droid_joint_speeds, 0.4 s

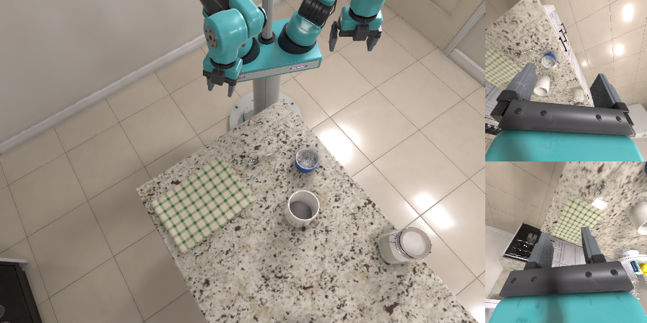R joints -21 13 91 -29 84 54, 545 -265 356, 7 -17 -98, 48 87 -11, 49. L joints -35 18 81 -16 93 23, 518 114 408, 0 0 -100, 22 98 0, 94. Camera 1076 -259 1072, -37 2 -93, 18 98 -6

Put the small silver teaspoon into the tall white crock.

[-0.13, 0.26, 0.43, -0.51, -0.37, 1.28, 0.68, 0.00, 0.00, 0.00, 0.00, 0.00, 0.00, 0.00]
